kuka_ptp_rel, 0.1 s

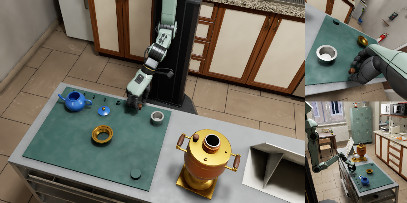R joints -8 -11 125 -20 -83 31, 481 3 54, 0 0 -100, 90 -44 0, 32, tips 19 31 149, 31 81 150, 8 81 150, -13 48 79. Torso joints 691. Base. Camera 1274 298 1093, -61 -18 -77, -33 94 4

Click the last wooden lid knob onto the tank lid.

PTP_REL {A1 -0.17, A2 -0.13, A3 -0.29, A4 -0.11, A5 0.34, A6 0.29}
GRIP(32.0)
